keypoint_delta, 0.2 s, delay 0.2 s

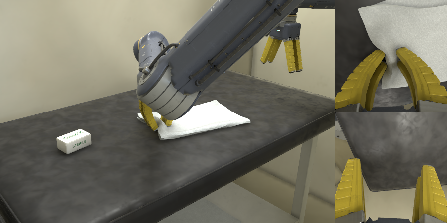R 388 340 1220, 0 100 0, -44 0 90, 110. L -26 466 1020, 8 100 4, 90 -9 43, 22. Camera 474, 0 38 92, 100 0 0

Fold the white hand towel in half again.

R500500500500500500500500500 L510504505487501492509498503
